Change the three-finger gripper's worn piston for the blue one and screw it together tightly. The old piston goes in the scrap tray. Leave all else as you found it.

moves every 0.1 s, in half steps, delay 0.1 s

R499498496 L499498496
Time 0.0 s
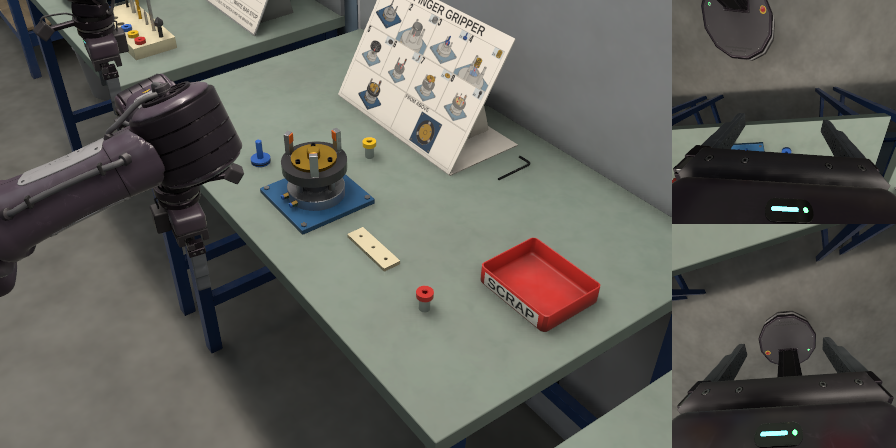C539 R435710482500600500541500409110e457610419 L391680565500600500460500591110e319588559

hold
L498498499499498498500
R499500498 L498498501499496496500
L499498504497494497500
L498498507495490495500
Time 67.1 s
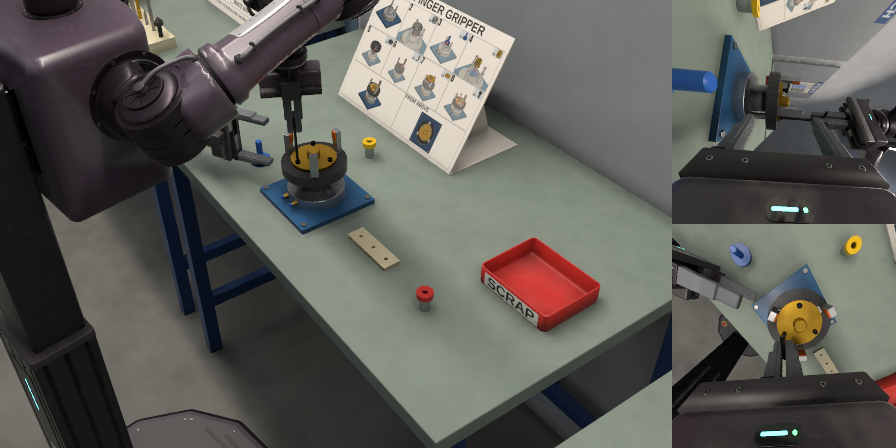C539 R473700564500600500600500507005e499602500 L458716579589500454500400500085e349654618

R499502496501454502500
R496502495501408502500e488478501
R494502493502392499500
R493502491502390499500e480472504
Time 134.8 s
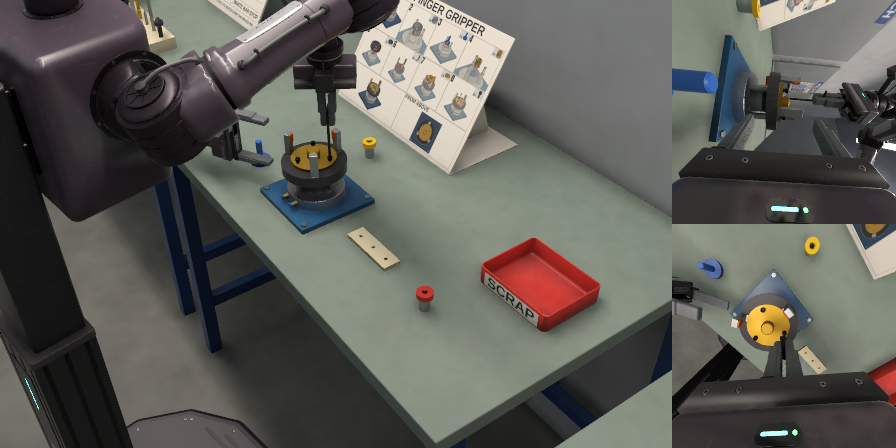C539 R489697565500600500597500474005e504605495 L458716579589500454500400500085e349654618

R501504498
R499506496
R499508496500500500500
hold
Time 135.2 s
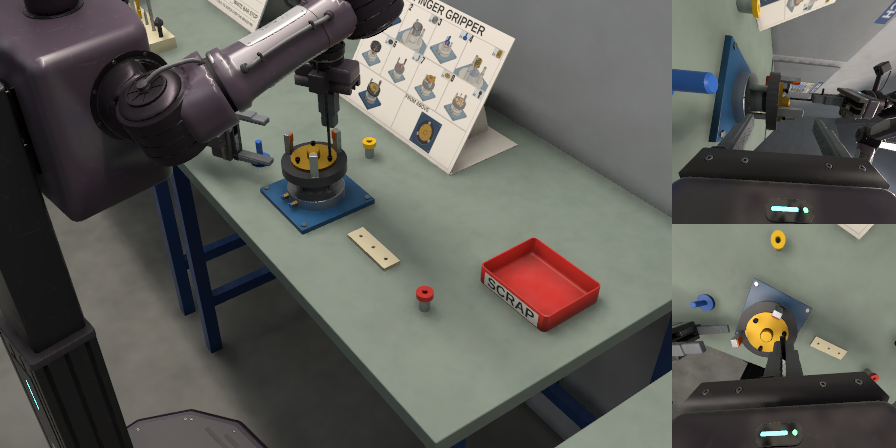C539 R489698565500600500590500457005e504607495 L458716579589500454500400500085e349654618

hold
R497502497500454500500
R495502497500410500500e490482507
R493502496500394500500
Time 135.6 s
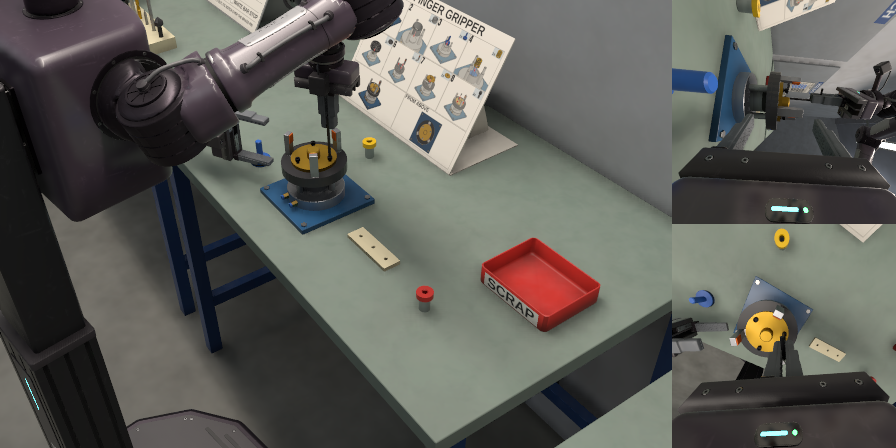C539 R489699565500600500598500478005e503605495 L458716579589500454500400500085e349654618

R493502496500392500500e485476506
R494502493500392500500
R494502493500392500500
R496502493500392500500e483474505
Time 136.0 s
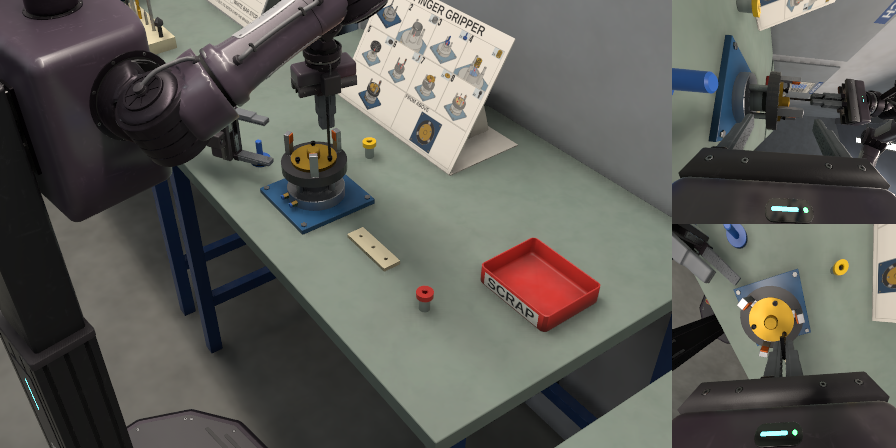C539 R488699564500600500583500556005e500600496 L458716579589500454500400500085e349654618

R497502490500392500500e480470504
R497502490502392499500e482474503
R499502490502392499500e481474505
R502502491500392500500e490486503
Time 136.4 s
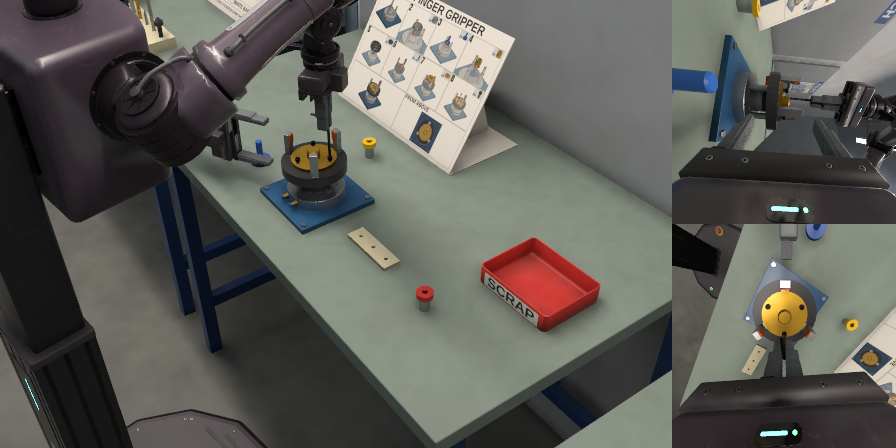C539 R487699563500600500516500599005e496593496 L458716579589500454500400500085e349654618

R502502491499392498500e497496503
R504502491501392498500e502502499
R504502493502392499500e501502498
R507502494500392500500e502504499
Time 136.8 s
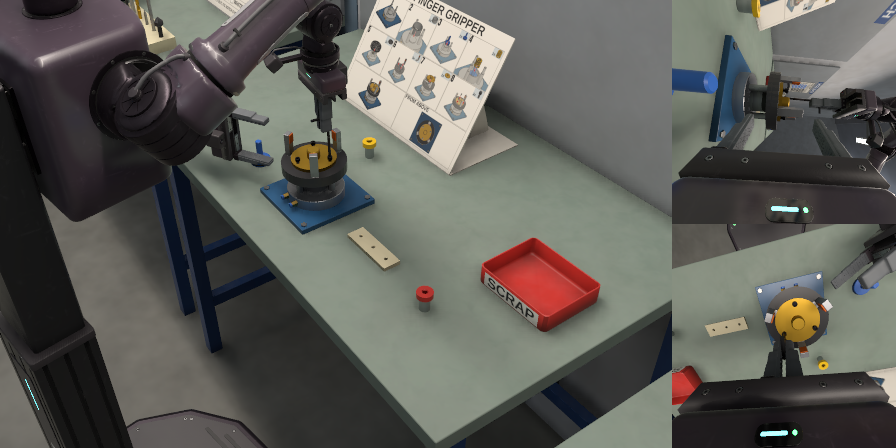C539 R487699562500600500439500579005e496592495 L458716579589500454500400500085e349654618

R507502494500392500500e506510500
R507502496502394499500e504506501
R508502498502394499500e502504501
R506502498502392499500e503508503
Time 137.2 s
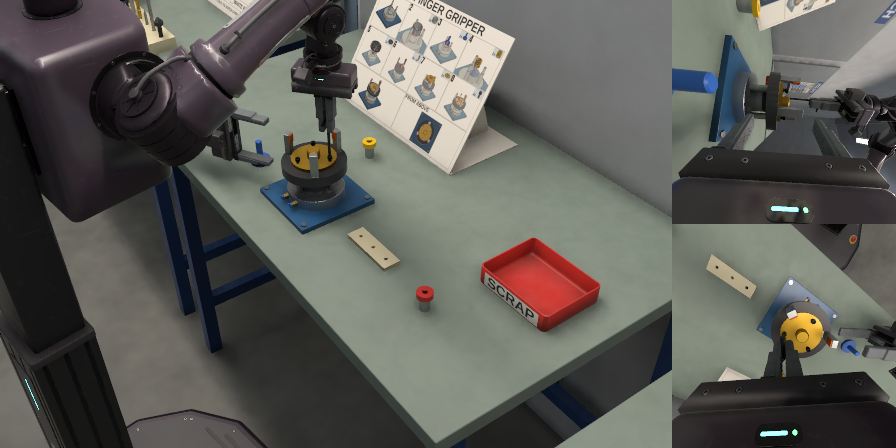C539 R489699561499600500401500510005e497593494 L458716579589500454500400500085e349654618

R506502500502392499500e501504504
R505502503502392499500e502506506
R504500501500400500500
R502492499500438500500
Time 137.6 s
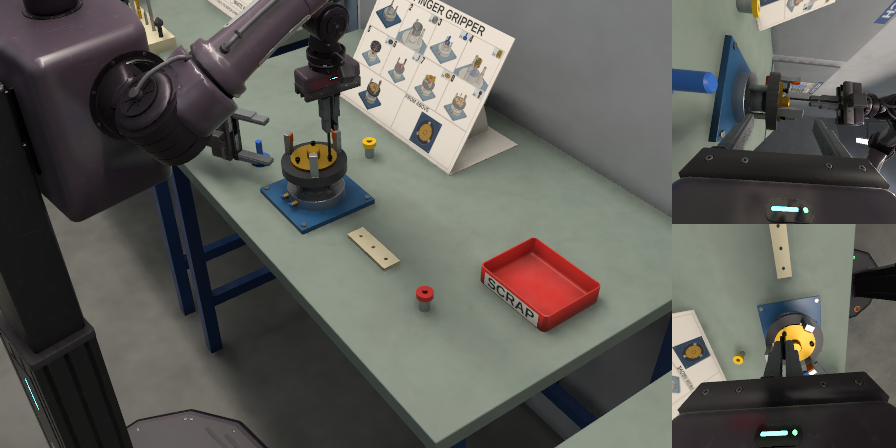C539 R490698562500600500424500435005e497592495 L458716579589500454500400500085e349654618

R499482498
R499474498502496499500
R501468496
R503452489
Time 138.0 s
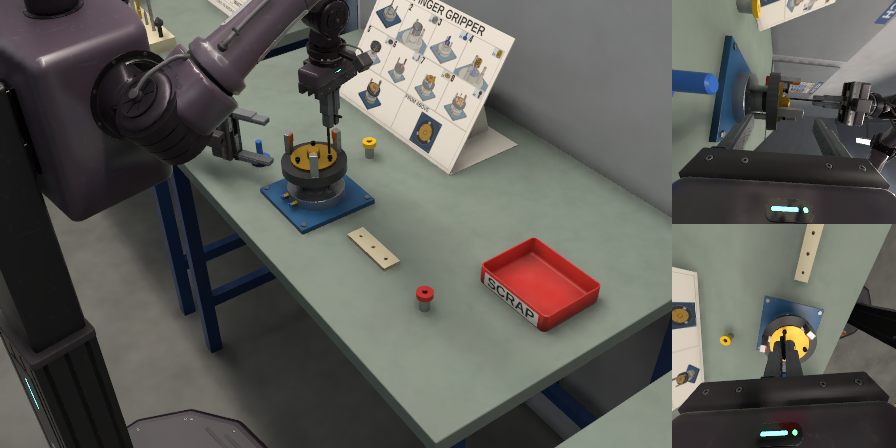C539 R490694562500600500438500422005e495589493 L458716579589500454500400500085e349654618

R509440479
R526458445e515490444
R543486411e541516418
R551504396e548534407
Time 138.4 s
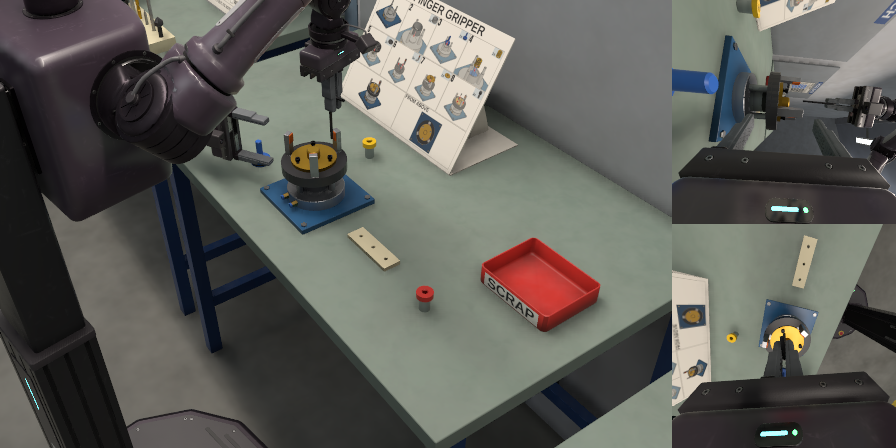C539 R494685554500600500437501422005e499587479 L458716580589500454500400500085e349654618

R552514398e535532413
R542538413e531540433
R532562430e532554451
R526584445e534570465
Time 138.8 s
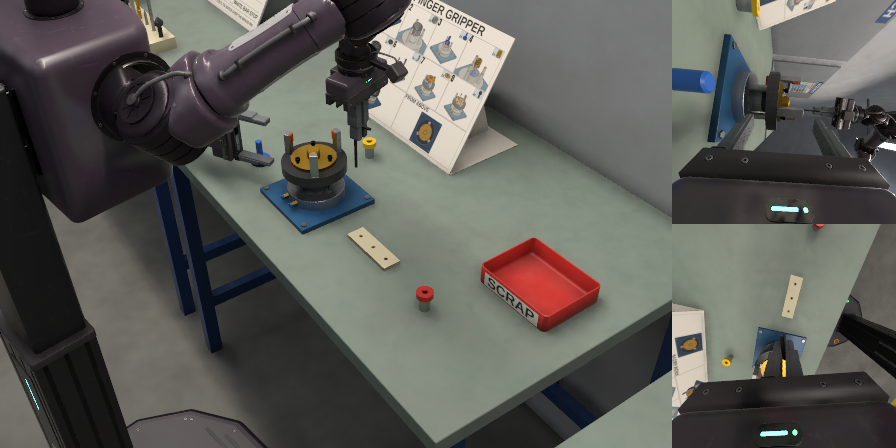C539 R504691534500600501437500422005e507597462 L458716579589500454500400500085e349654618

R522594454e532580474
R516588462e526572480
R511570472
R504538484
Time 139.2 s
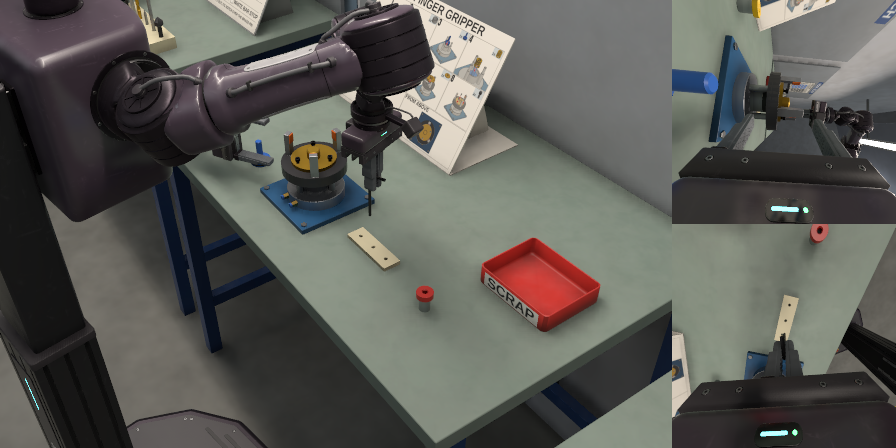C539 R509711525500600500437500422005e512611457 L459716579589500454500400500085e349654618

R499510496
hold
hold
hold
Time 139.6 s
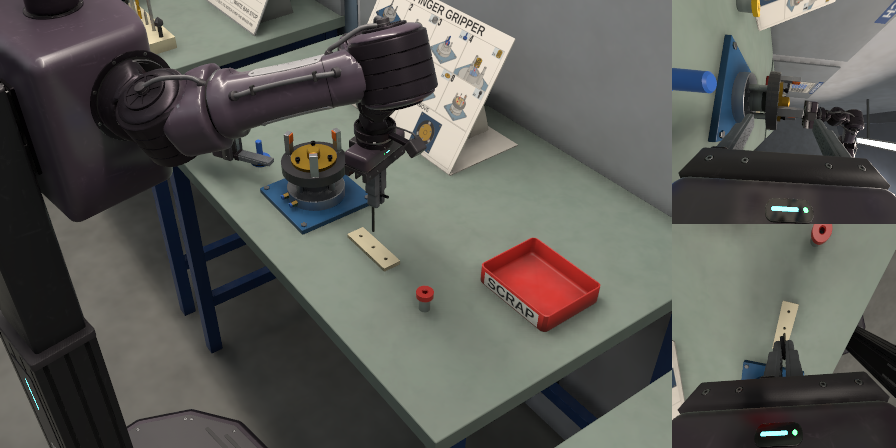C539 R509714524500600500437500422005e512612457 L458716579589500454500400500085e349654618

hold
hold
R498498501
hold
hold
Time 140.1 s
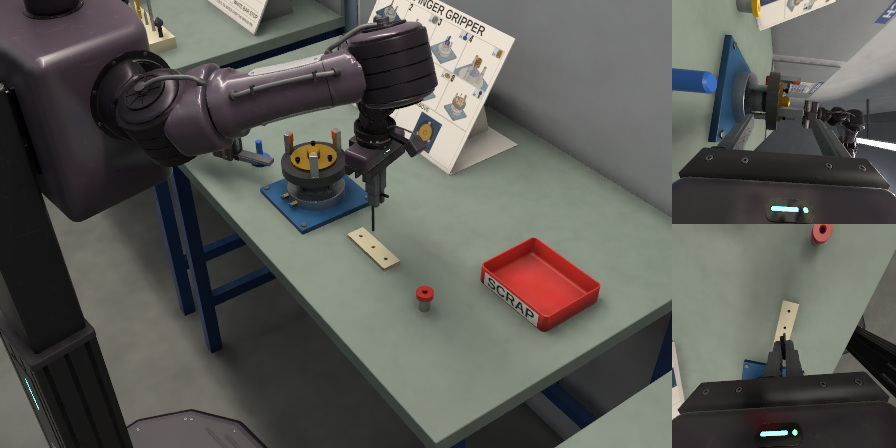C539 R509714524500600500437500422005e512612457 L458716579589500454500400500085e349654618

hold
R507524490e506526498
R515546481498500501500e509542495
R514546484
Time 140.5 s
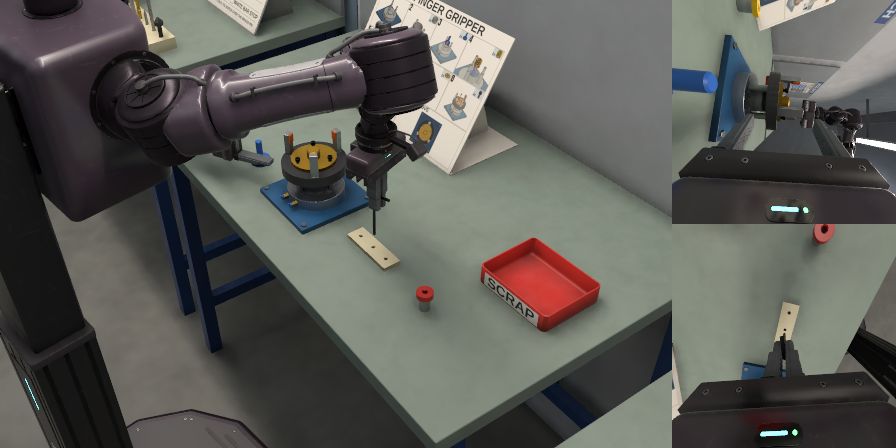C539 R511719522500600499437499422005e513617456 L458716579589500454500400500085e349654618

R507530494
R501522498
R498516499
R495512497e503514503
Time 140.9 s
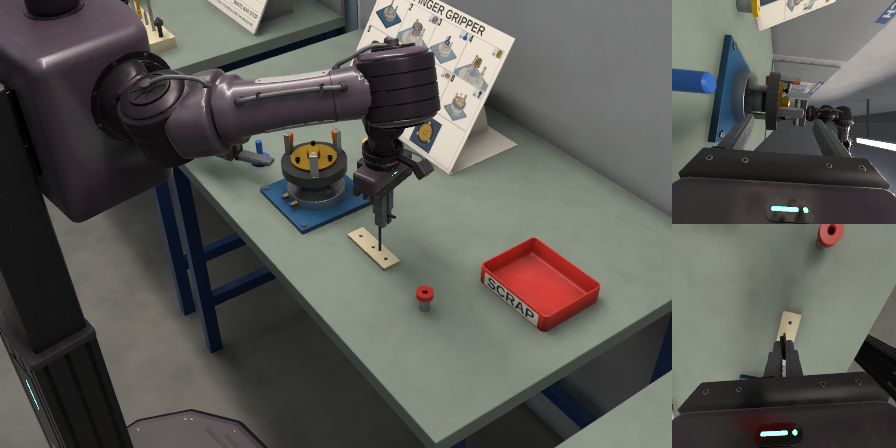C539 R512724522500600499437500422005e514619457 L458716579589500454500400500085e349654618

hold
hold
hold
R498500499
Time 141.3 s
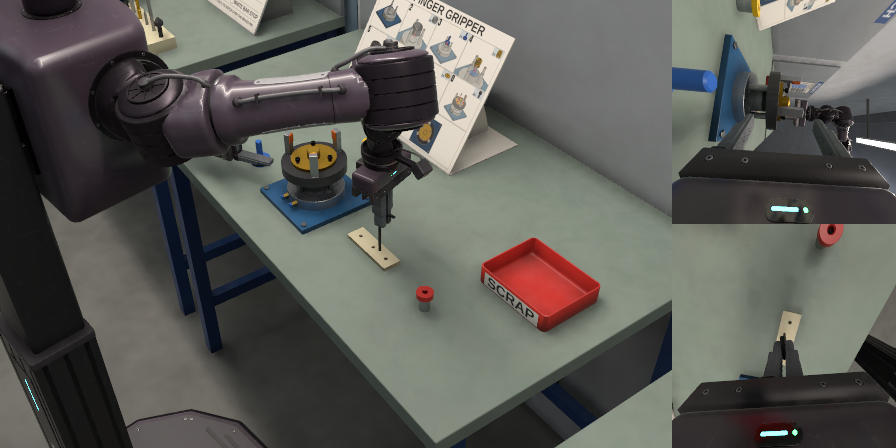C539 R512724522500600499437500422005e514620457 L458716579589500454500400500085e350654618

R496492499
R488488503
R483490507
R484498509
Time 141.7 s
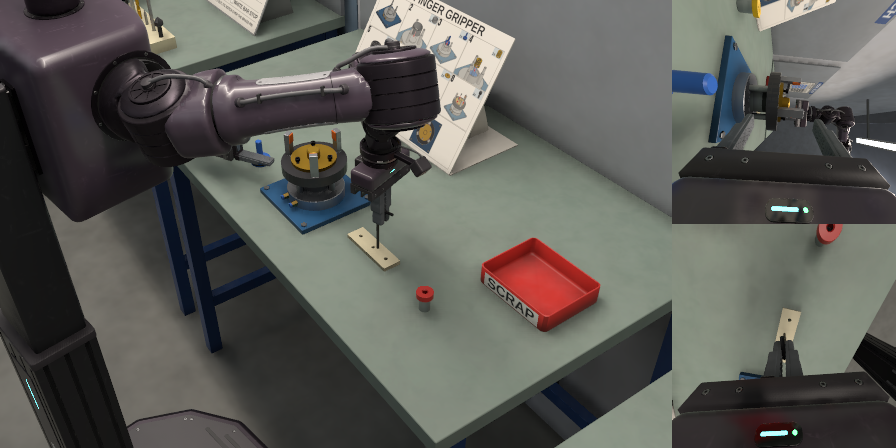C539 R510722523500600499437499422005e514619457 L459716579589500454500400500085e349654618

R490506507
R497512503
R499516498
R499510496
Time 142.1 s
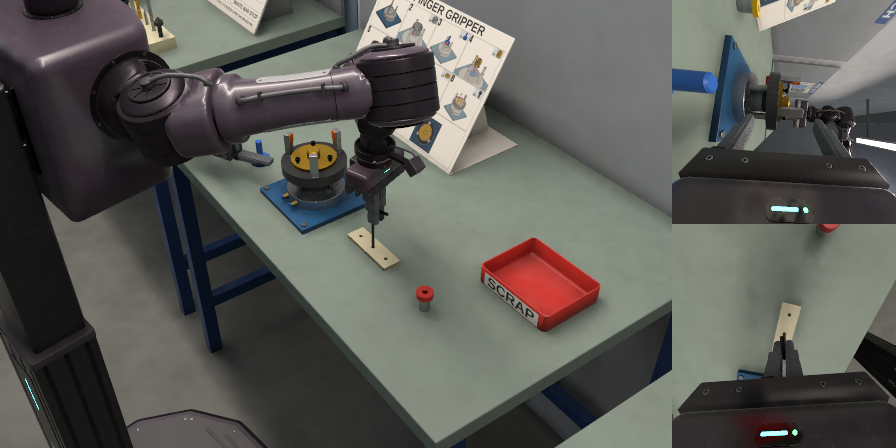C539 R509725524500600499437499422005e514621459 L458716579589500454500400500085e349654618

hold
hold
hold
R503502495507500509500
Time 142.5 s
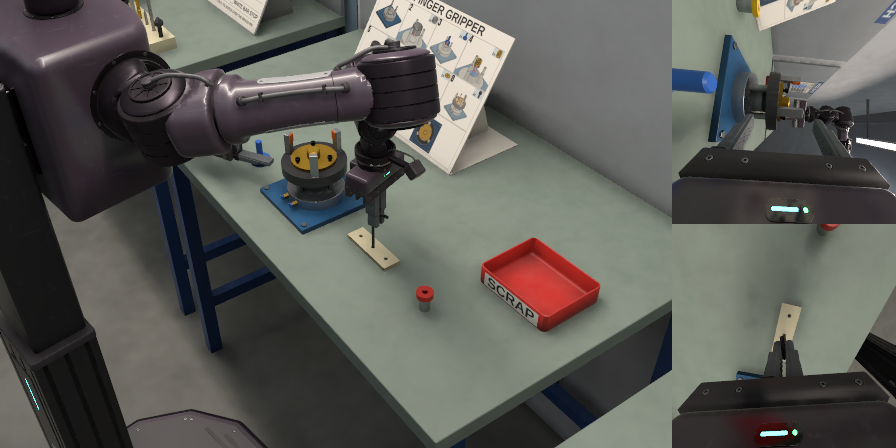C539 R509725524500600500437500422005e514621459 L458716579589500454500400500085e349654618

R508504491513500517520
R507504490512500513500
hold
hold
